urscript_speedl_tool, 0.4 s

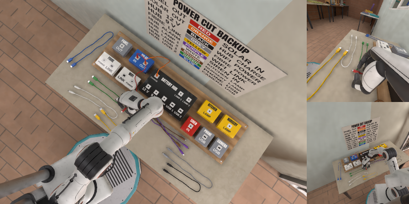R -170 1257 142, -24 94 -25, -72 0 69, 7, tips 25 46 154, 25 88 157, 9 62 105, -14 57 94, -30 55 85. Base. Camera 1277, 0 99 15, 100 0 0

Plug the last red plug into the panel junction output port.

speedl(in_tool([-0.014, 0.011, 0.025, 0.01, -0.01, -0.02]), a=5)
rq_move(241)
set_thumb([0.000, 0.000, 0.000])
set_index([0.000, 0.000, 0.000])
set_middle([0.000, 0.000, 0.000])
set_ring([0.000, 0.000, 0.000])
set_little([0.000, 0.000, 0.000])
set_base([0.000, 0.000, 0.000])
